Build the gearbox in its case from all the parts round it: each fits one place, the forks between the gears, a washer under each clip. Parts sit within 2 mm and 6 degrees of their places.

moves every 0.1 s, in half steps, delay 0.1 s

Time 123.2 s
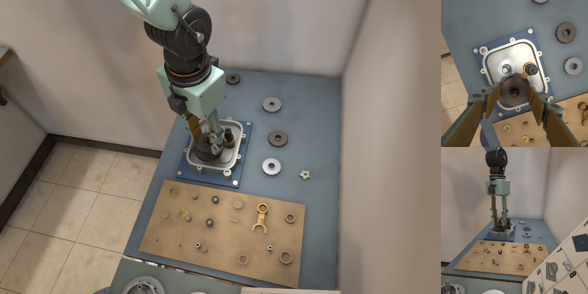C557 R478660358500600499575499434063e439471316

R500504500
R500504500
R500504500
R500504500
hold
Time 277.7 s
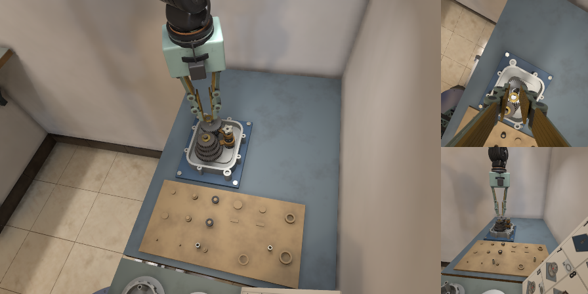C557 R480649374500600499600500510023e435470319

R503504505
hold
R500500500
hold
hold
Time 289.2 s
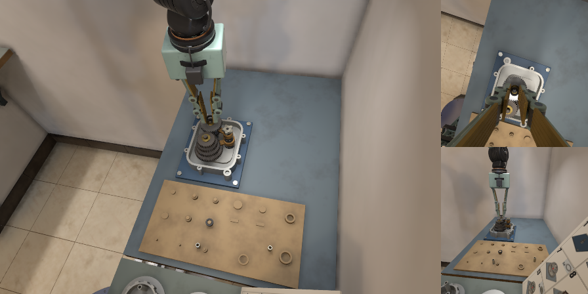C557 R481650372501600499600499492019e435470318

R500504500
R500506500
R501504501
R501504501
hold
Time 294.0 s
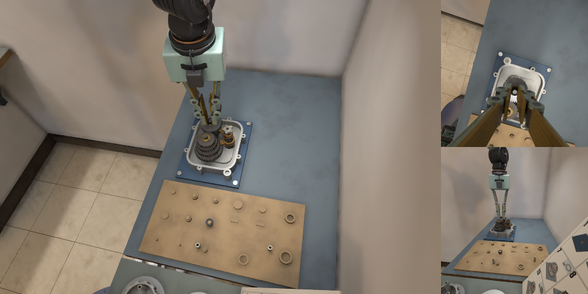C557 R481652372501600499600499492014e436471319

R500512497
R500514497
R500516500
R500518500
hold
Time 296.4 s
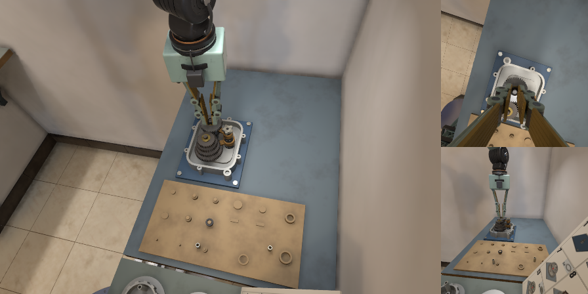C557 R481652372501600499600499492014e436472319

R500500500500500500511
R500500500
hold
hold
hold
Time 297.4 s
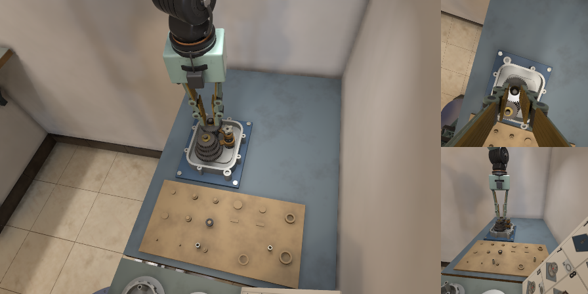C557 R481653372501600499600499492025e437472319

hold
R500500500500500500490
hold
hold
hold
hold
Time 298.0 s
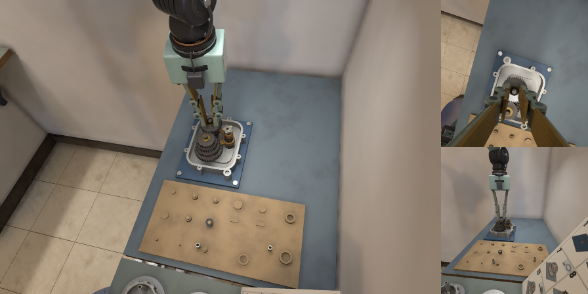C557 R481653372501600499600499492020e437472320

R500502500
R500502500500500500495
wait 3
R500500500
R500498500
hold
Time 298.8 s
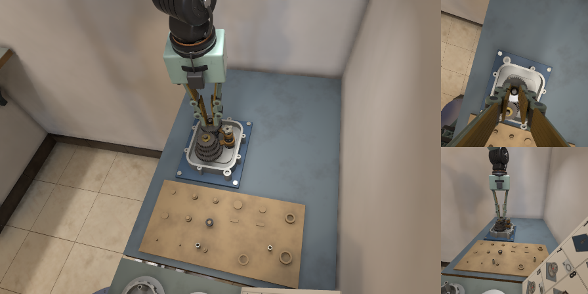C557 R481653372501600499600499492019e437472320

R500496500
hold
R500496500
hold
hold
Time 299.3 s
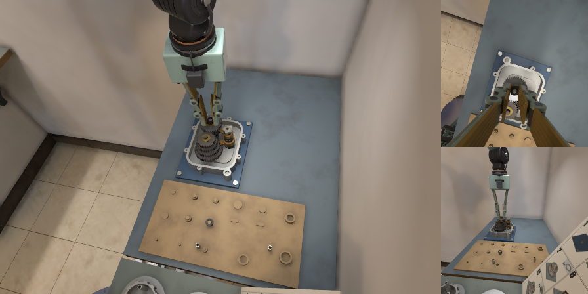C557 R481652372501600499600499492019e436471319

hold
R499502501
R499504501
hold
R500504500
R500506500
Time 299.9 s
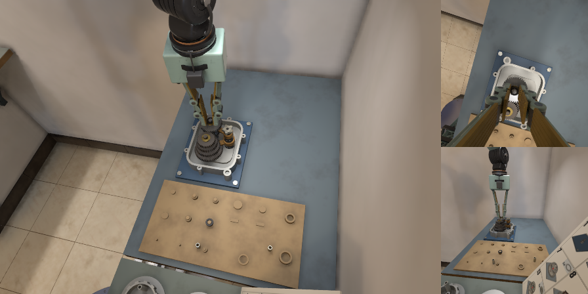C557 R481653372501600499600499492019e437472320

R500508500
R500508500
R500510500
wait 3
R500506500
R500504500500500500514
R500502500500500500506
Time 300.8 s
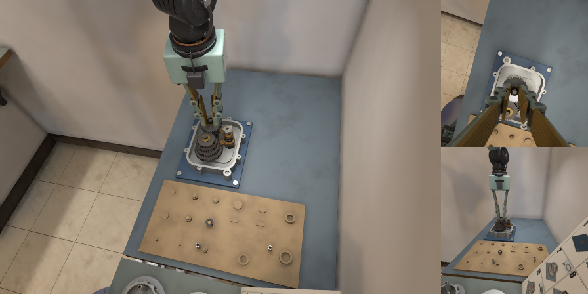C557 R481653372501600499600499492019e437472320

R499500501
hold
hold
hold
hold
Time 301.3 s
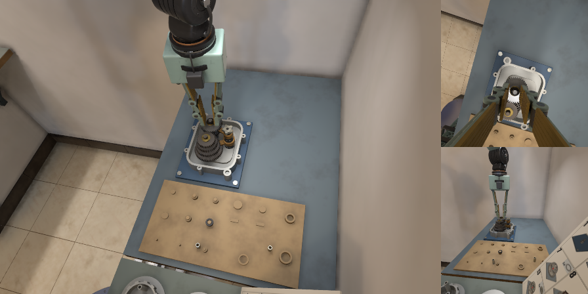C557 R481653372501600499600499492025e437472320

R500496500
R500492500500500500489
hold
hold
hold
hold
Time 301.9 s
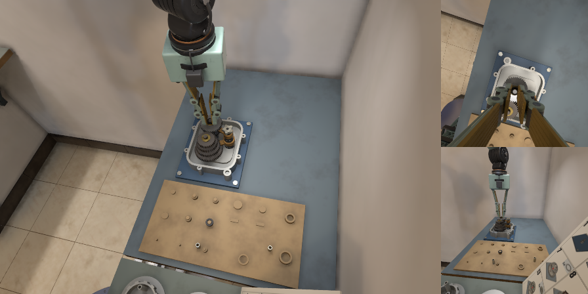C557 R481652372501600499600499492014e436471319

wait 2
R500502500
R500506500
R500508500
R499512499
R499516499
R500520497
R500522500
R500524500
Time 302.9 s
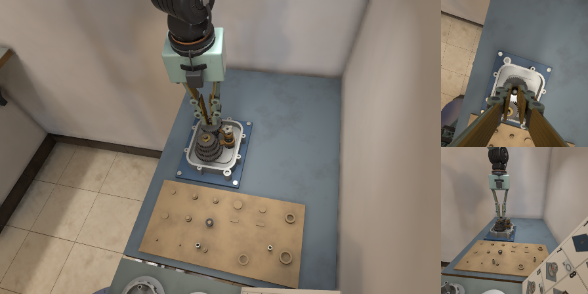C557 R481652372501600499600499492014e436471319

hold
R499524499
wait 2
R500520500
R500514500
R501508499
R501504499
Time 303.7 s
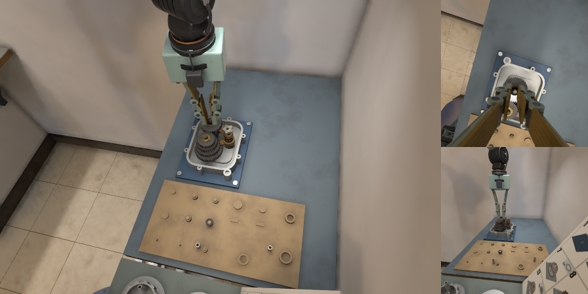C557 R481652372501600499600499492014e436471319

R500498500
R500494500
R500488500
R500486500500500500507
R500488500
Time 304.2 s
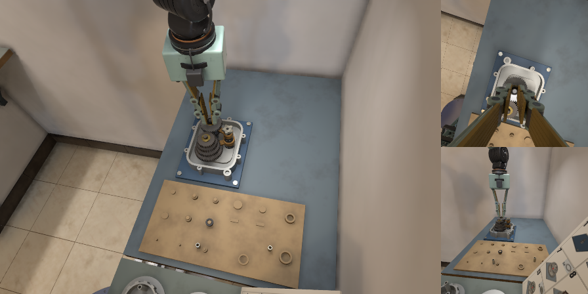C557 R481651372501600499600499492014e436471319

R500490500500500500512
R499490501
R499492501
R501496501
hold
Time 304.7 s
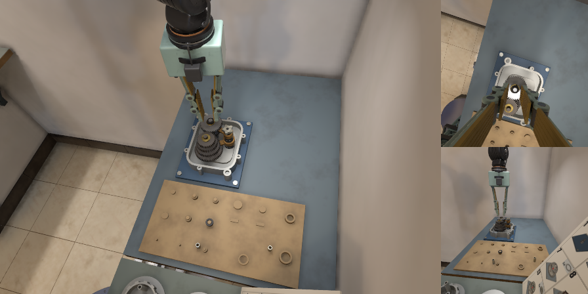C557 R481648372501600499600499492028e434469317

R500500500
hold
R500500497
R501500484
R501500469
R500498443
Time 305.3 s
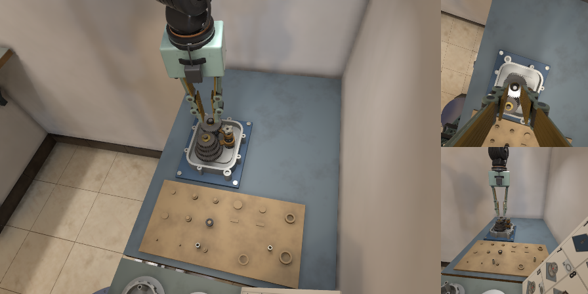C557 R481648370501600499600499492028e435469317

R497498419
R496500403
R497504398
R498504397
R500506398
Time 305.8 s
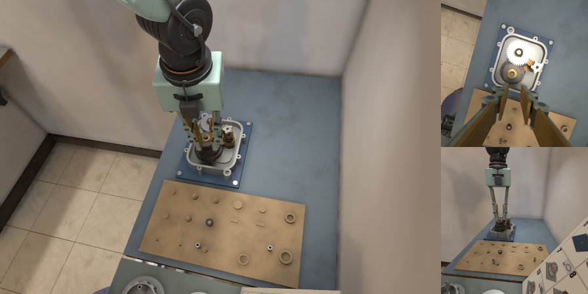C557 R481648347501600501600499492028e436462305

R499518402
R496532405
R495540410
R495540412
R497542425
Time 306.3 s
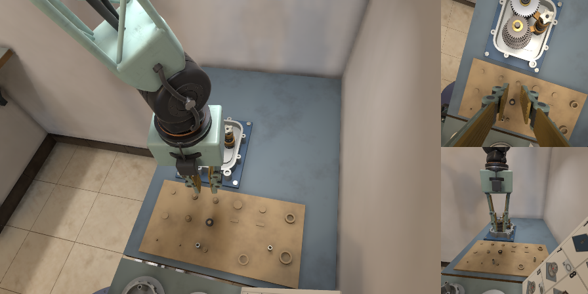C557 R480655321501600501600499492028e442461294

R498546442
R498550463
R497552479
R498544490
R500534494
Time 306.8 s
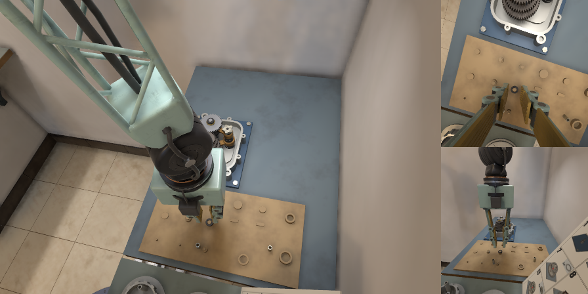C557 R479668309500600500600500492028e454467293

R501522499
R501512499
R500504500
hold
hold
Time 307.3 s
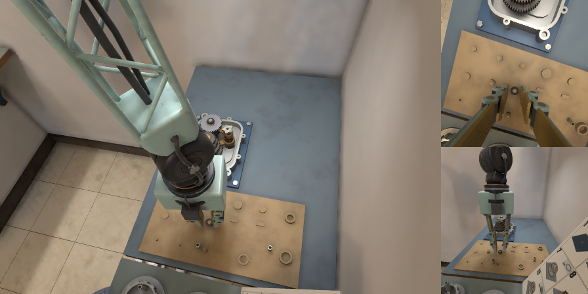C557 R479672309501600499600499492028e458472296

hold
R500502500
R500504500
R501508499
R500510497
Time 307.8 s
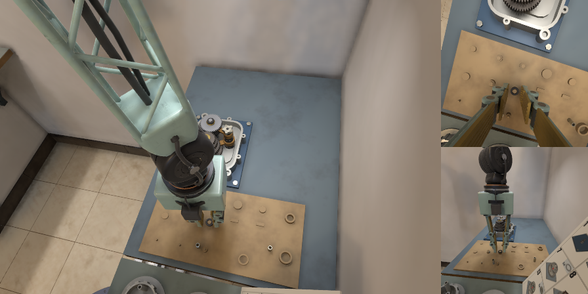C557 R479673309501600499600499492028e458472296

R501510499
R501508499
hold
R500502500
hold
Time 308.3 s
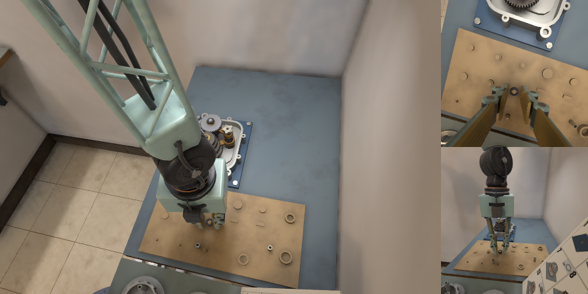C557 R480675308501600499600499492028e460474297

hold
hold
R500500500500500500496
R501500499
R500498497500500500487
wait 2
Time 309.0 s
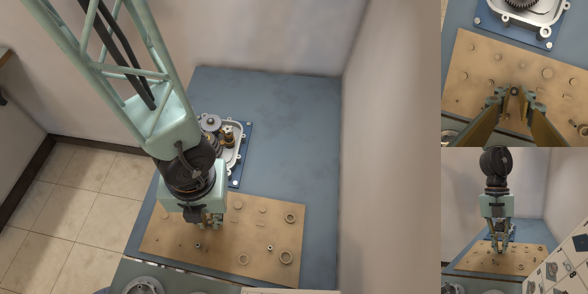C557 R480675308501600499600499492019e460474296

hold
R500500500500500500495
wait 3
R500498500
R501494501
R499488501
R499482501
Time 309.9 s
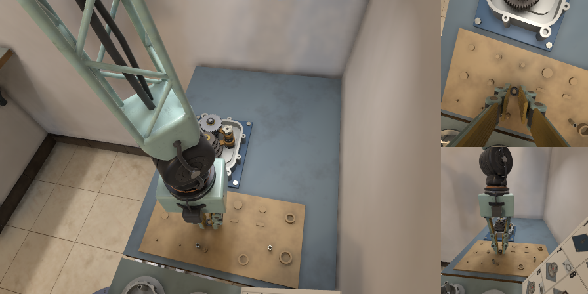C557 R479674308501600499600499492019e460473296

R500470506
R502456513
R500444527
R500436545
R499440561
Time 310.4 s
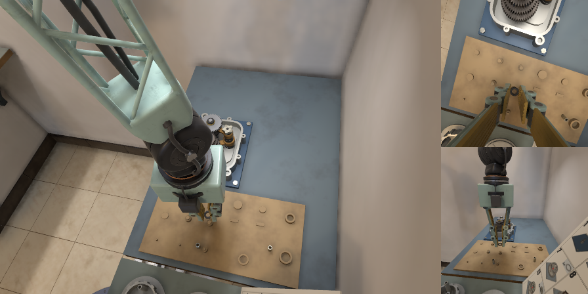C557 R480664311501600499600499492019e451466293

R499446574
R498460584
R495468590
R495478590
R496484585
